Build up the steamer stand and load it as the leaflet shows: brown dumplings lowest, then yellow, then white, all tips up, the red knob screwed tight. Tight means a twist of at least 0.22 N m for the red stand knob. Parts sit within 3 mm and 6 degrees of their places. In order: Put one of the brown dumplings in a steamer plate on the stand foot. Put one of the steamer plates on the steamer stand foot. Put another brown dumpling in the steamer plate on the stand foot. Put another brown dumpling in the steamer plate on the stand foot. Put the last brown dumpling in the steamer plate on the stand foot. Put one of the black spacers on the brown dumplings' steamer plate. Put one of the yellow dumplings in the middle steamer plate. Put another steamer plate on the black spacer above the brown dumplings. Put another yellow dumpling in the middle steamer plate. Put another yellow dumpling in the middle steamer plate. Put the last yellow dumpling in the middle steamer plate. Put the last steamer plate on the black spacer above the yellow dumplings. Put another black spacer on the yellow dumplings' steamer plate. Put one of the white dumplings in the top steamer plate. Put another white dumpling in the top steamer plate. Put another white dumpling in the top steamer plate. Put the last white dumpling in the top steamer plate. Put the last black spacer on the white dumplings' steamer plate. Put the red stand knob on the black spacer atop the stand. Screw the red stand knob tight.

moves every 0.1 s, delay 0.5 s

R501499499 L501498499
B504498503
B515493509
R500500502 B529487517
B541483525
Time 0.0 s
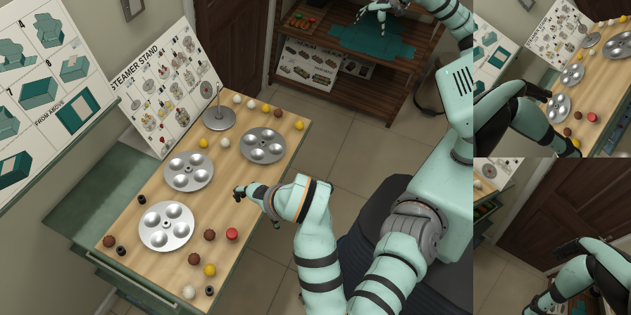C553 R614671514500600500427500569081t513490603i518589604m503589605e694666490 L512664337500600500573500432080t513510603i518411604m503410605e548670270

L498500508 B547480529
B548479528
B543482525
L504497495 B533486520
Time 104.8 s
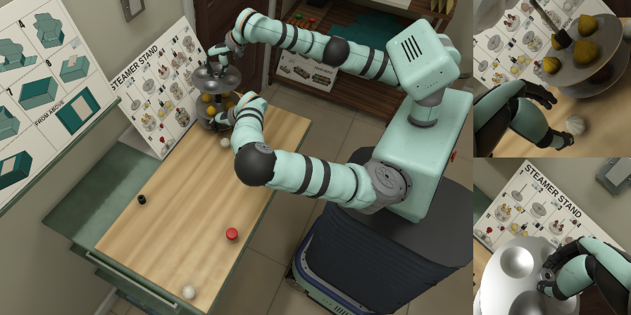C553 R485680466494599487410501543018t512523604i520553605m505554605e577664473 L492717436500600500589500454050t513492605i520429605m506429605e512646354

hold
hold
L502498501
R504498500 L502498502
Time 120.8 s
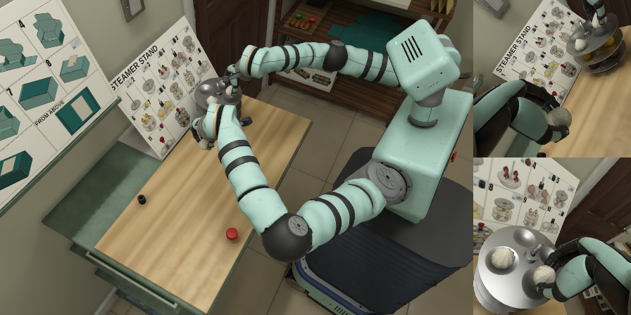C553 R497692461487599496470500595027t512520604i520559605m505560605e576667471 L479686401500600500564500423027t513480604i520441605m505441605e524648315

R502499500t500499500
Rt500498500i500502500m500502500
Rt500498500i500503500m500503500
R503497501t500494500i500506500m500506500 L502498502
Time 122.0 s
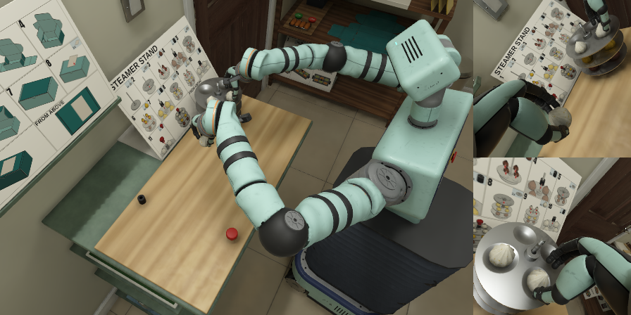C553 R497694463487599496470500595042t512512605i520566605m505567606e577668473 L478686405500600500563500423027t513480604i520441605m505441605e522647319

R506515519501483498500 L499499549501504501500
R505519516502483498500 L499500550501503501500
R504523513502483498500 L499502551501503501500
R503526510502483498500 L499503549501503501500e501508551
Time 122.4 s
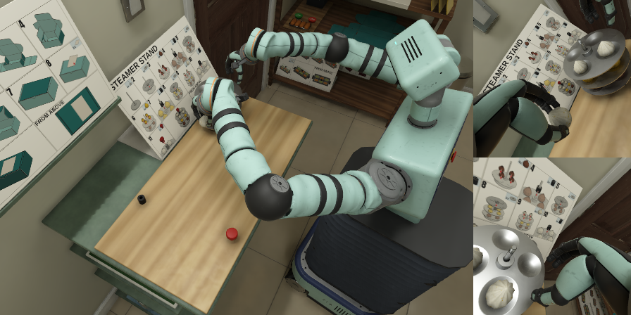C553 R499690476491599495451500587048t513509605i520570605m505570606e581669485 L477686425500600499561499420027t513480604i520441605m505441605e516643336

R503529506502484498500 L499505545501502501500i500505499m500504498
R503531504502485499500 L499506539501502501500
R502528502501489499500 L500509527
R502521501501494499500 L501509515
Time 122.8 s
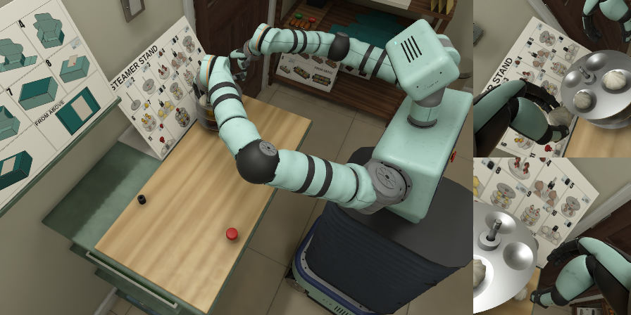C553 R501697485496600496430500571050t513508605i520571605m505571606e587676495 L476686447501600499556499417027t513480604i520441605m505441605e512644357

R501510499 L500505506
R501502498
hold
hold
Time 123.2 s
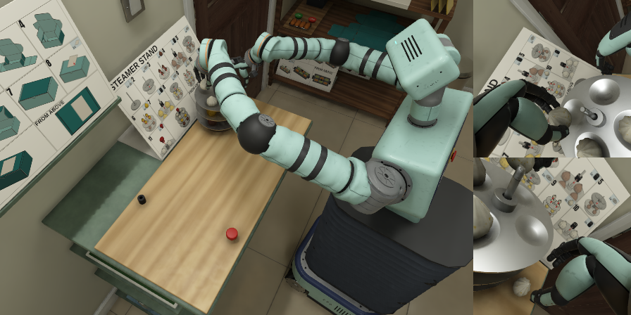C553 R502710488500600499414500552050t513508605i520571605m505571606e591685500 L475689467501600499553499415027t513480604i520441605m505441605e514648377

hold
hold
R501498499 L502499498
R500497499
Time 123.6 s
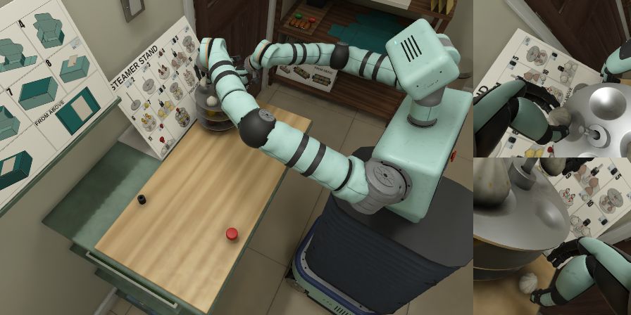C553 R502717488501600500412500547050t513508605i520571605m505571606e592689500 L475692471501600500553500415027t513480604i521441605m505441605e514650382

hold
hold
hold
R502505500 L502504499
R502512499500500501500 L502510499
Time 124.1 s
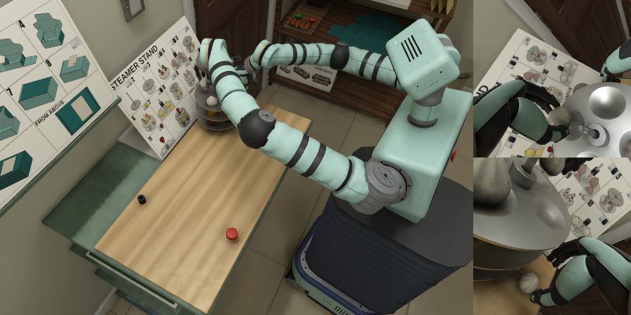C553 R502717488501600500412500547050t513508605i520571605m505571606e592689500 L475692471500600500553500415027t513480604i521441605m505441605e514650382

R502518499 L501511499
R502521500t500503500i500497500m500497500 L501509499t501493499i499504499m500503499
R502517500t500509500i500492500m500491500 L502505499t500498500i500501500m500501500
R502511500t500513500i500488500m500488500 L502501499t500501500i500499500m500499500
R502505499t500512500i500488500m500487500 Lt500501500i500498500
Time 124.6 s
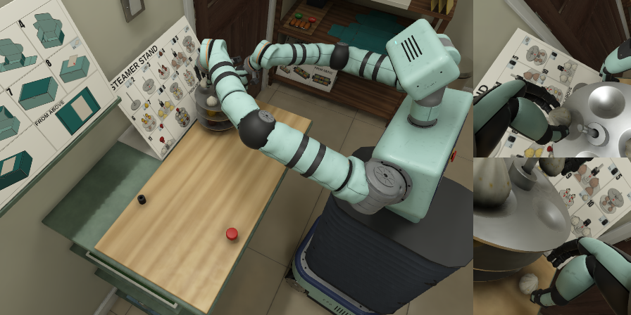C553 R502717488501600500412500547050t513508605i520571605m505571606e592689500 L475693471500600500553500415027t513480604i521441605m505441605e514650381

Rt500501500i500499500m500498500 Lt500502500i500498500m500498500
Rt500504499i499499500m500498499 Lt500502500i500497500m500497500
Rt501509498i499498499m500496498 L500498499t500505500i500494500m500494500
Rt501510498i499495499m500495498 L495496493t500506500m500494500
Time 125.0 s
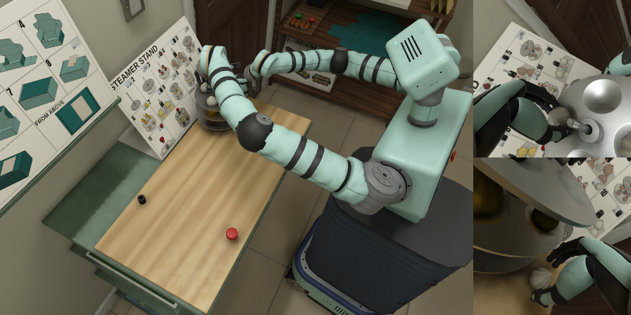C553 R502726488500600500412500547045t513511605i520568605m505568606e593694500 L475698471500600500553500415027t513481604i521441605m505441605e513652381

R502497500t500510498i500494499m500493498 L489494486i499496500
R504488502t500510498 L483495475
R505476505 L479497465t500499500i499501500m501501500e494501477
R506464506t500507499i500497500m500495499 L478499459i500501500
